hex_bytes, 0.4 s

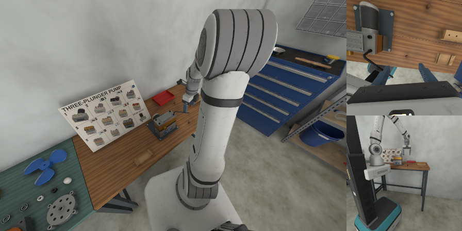R 99 515 518, -1 100 2, 59 -1 81, 78. Base. Head -20 49. Camera 1484, 0 75 66, 100 0 0

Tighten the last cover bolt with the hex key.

69E56A7B080F7F6E96463800800800800800
